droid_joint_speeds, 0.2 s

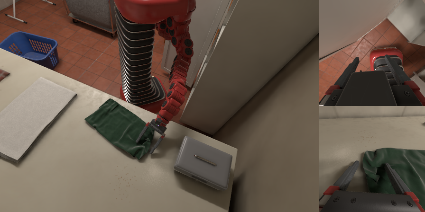R joints 81 22 25 10 -8 -20 -146, -321 -787 917, -72 -44 -54, -50 87 -4, 80. L joints -6 4 -34 36 -88 -39 -50, 407 169 697, 0 0 -100, 0 -100 0, 80. Torso joints 566. Camera -451 -1032 1750, 29 45 -84, 92 -38 12

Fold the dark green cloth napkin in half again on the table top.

[0.01, -0.02, 0.07, 0.15, 0.27, -0.18, -0.34, 0.00, 0.01, 0.00, 0.00, 0.00, 0.00, 0.00, -0.01, 0.00, 0.000]
